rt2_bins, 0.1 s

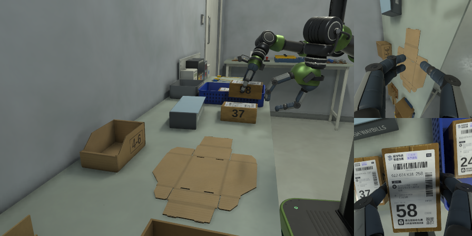R 485 -89 120, 34 -6 -94, -18 -98 -1, 84, tips 0 -50 145, 12 51 146, -12 51 146. L 445 374 165, 70 -8 -71, -71 9 -70, 29, tips 0 23 145, 12 -23 147, -12 -23 146. Base. Camera 639 1218 374, 12 -94 -30, -99 -13 -1

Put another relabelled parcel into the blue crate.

0 128 128 132 128 128 128 116 128 128 128 128 128 128 128 128 128 128 128 128 128 128 128 196 128 128 128 128 128 128 128 128 128 128 128 128
